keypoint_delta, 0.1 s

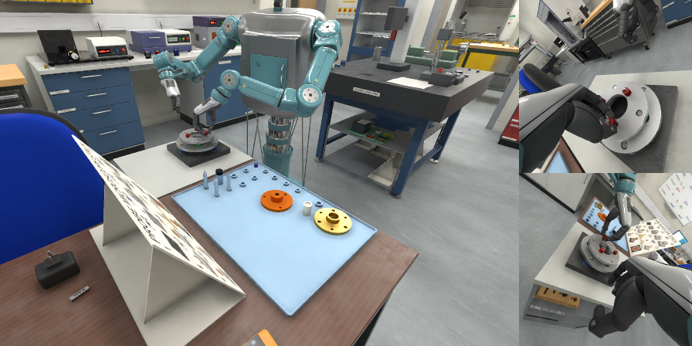R -354 400 1126, 1 100 0, 39 0 -92, 30, tips 16 16 107, 16 78 108, 6 44 74. L -198 412 953, 1 100 0, 99 -1 17, 8, tips 15 -35 124, 24 -59 125, 7 -56 125. Base. Camera 514, 2 53 85, 100 -3 0

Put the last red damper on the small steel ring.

R500500500498500504502500496t500500500i500500500m500500500 L500503500493500499507500501t501490497i499504499m500505498
